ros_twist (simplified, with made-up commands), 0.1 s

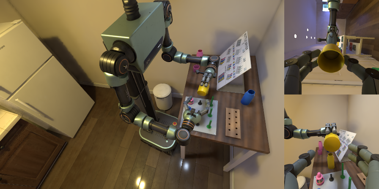R 405 -72 299, 1 100 0, 100 -1 0, 71, tips 0 -45 146, 12 44 146, -12 44 146. L 406 25 300, 0 -100 0, 0 0 -100, 45, tips 0 31 145, 12 -31 147, -12 -31 147. Base. Camera 487 -544 994, -46 44 -77, 85 48 -23

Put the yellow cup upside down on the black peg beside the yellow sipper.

right_twist: {linear: {x: -0.004, y: 0.001, z: 0.001}, angular: {x: 0.00, y: 0.00, z: 0.00}}
right_gripper: {position: 0.071}
right_thumb: {thumb_x: 0.000, thumb_y: 0.000, thumb_z: 0.000}
right_index: {index_x: 0.000, index_y: 0.000, index_z: 0.000}
right_middle: {middle_x: 0.000, middle_y: 0.000, middle_z: 0.000}
left_twist: {linear: {x: -0.004, y: 0.000, z: 0.001}, angular: {x: 0.00, y: 0.00, z: 0.00}}
left_gripper: {position: 0.031}
left_thumb: {thumb_x: 0.000, thumb_y: 0.000, thumb_z: 0.000}
left_index: {index_x: 0.000, index_y: 0.000, index_z: 0.000}
left_middle: {middle_x: 0.000, middle_y: 0.000, middle_z: 0.000}
cmd_vel: {linear: {x: -0.004, y: 0.056}, angular: {z: 0.59}}
